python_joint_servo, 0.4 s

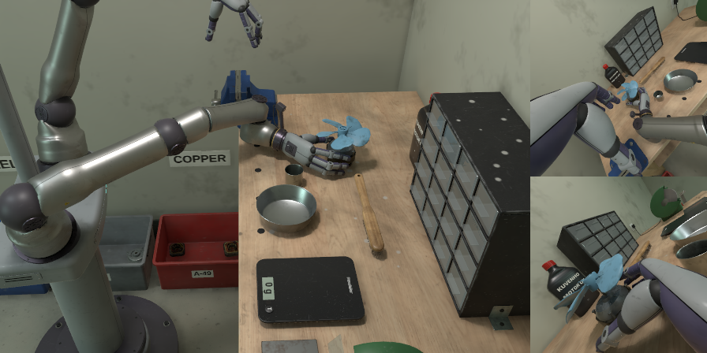R joints -26 85 27 74 -66 -1, 811 -27 41, 97 4 -23, 6 -99 9, 106, tips 16 -12 136, 28 115 137, 5 116 138, -18 116 134. L joints -32 23 63 -22 68 8, 541 110 332, 0 0 -100, -93 38 0, 106, tips 17 12 136, 28 -115 137, 6 -116 138, -18 -116 134. Camera 445 -1149 896, 11 77 -63, 99 -15 0
right.servo_j([-0.460, 1.488, 0.475, 1.292, -1.148, -0.025])
right.gripper.move(0.106)
right.move_thumb(0.016, -0.012, 0.136)
right.move_index(0.028, 0.115, 0.137)
right.move_middle(0.005, 0.116, 0.138)
right.move_ring(-0.018, 0.116, 0.134)
left.servo_j([-0.561, 0.405, 1.093, -0.386, 1.179, 0.133])
left.gripper.move(0.106)
left.move_thumb(0.017, 0.012, 0.136)
left.move_index(0.028, -0.115, 0.137)
left.move_middle(0.006, -0.116, 0.138)
left.move_ring(-0.018, -0.116, 0.134)

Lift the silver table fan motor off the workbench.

right.servo_j([-0.451, 1.488, 0.469, 1.285, -1.118, -0.028])
